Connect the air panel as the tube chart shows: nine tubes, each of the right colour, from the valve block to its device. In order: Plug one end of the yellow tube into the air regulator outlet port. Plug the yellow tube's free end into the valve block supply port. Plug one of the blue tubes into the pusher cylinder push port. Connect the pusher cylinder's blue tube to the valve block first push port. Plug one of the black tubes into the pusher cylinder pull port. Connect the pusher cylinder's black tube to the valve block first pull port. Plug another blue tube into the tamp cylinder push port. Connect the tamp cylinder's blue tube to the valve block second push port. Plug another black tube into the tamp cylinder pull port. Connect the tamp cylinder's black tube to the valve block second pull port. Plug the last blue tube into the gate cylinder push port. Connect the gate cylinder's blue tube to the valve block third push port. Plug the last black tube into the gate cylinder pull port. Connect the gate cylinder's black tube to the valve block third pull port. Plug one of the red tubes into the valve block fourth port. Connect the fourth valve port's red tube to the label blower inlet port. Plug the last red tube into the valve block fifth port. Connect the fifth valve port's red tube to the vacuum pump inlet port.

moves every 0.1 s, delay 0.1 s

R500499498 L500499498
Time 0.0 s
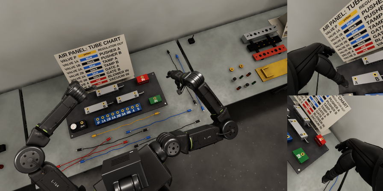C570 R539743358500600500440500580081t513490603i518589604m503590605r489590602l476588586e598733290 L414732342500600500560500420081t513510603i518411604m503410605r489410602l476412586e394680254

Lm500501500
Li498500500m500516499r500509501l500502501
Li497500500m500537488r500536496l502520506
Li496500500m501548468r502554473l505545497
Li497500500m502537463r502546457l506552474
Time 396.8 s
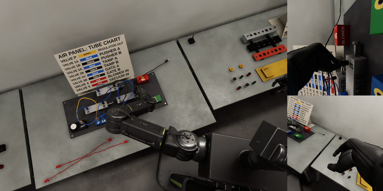C570 R660713336461591483458500591015t513520605i513558605m506537562r492534555l482533550e717682256 L483787362432571520482511402000t512467605i514458605m506463554r492466549l482466544e467705295

Lm500499498
Lr500499499l500499499
L498503499
L499498500
L499496501t503476489i505524487m500501501l500500501
Lt502486494i502512494m500501504r500501502
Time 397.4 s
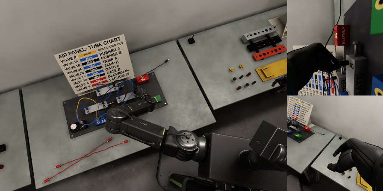C570 R660713337462591483458500591015t513520605i513558605m506537562r492534555l482533550e717682256 L483787362432571520482510402000t512467605i514458605m506462553r492465547l482465543e467705295

Lt501499498i500498499m500502507r500501505l500501504
Lt500504500i498492500m500500505l501502506
Lt498504500i496491500m500500505
Lt499504500i497493500m500500504r500500502
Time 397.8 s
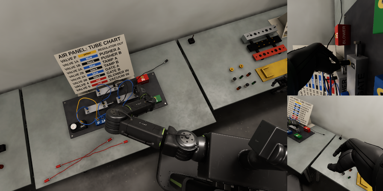C570 R660713337462591483458500591015t513520605i513558605m506537562r492534555l482533550e717682256 L482787363433571520482510402000t513470604i514452605m506463559r492466552l482467548e467705294

Li498497500r500500502
Lt500501500i499500500l500500501
L505494498t500506500i500495500r500500502
L514484496t500508500i500493500
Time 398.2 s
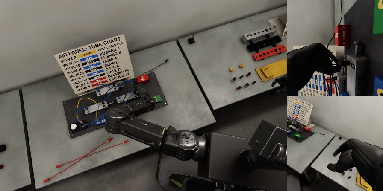C570 R660713337462591483458500591015t513520605i513558605m506537562r492534555l482533550e717682255 L483786363433571520482510402004t513473604i513449605m506464562r492466554l482467550e467704294

L523471498500499497500
L529459504499496492500
L530454515498493485500
L528455528497490479500
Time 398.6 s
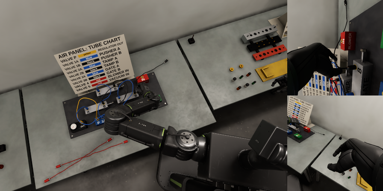C570 R660713337462591483458500591015t513520605i513558605m506537562r492534555l482533550e717682256 L491775364438576517486510401014t512479604i513442605m506464562r492466555l482467550e466702293

L525463537497488475500
L525473543498487473500e510494526
L525482544499486473500
L525488545501486473500
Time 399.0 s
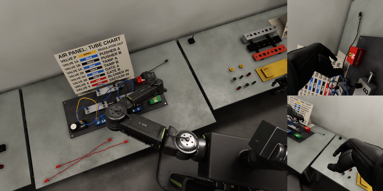C570 R660713337462591483458500591015t513520605i513558605m506537562r492534555l482533550e717682256 L499766375458590507502509400014t512480604i513442605m506464562r492466555l482467550e467700297

L524493543502486473500
L524496542504487472500
L523498541506487472500
L522499540507486473500
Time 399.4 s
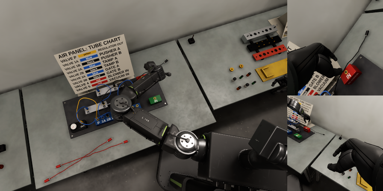C570 R660713337462591483458500591015t513520605i513558605m506537562r492534555l482533550e717682255 L510764392491599505522506403014t512480604i513442605m506464562r492466555l482467550e474701309

L522502540508486473500
L522506539509486474500
L522513538511485474500
L521521536512485475500
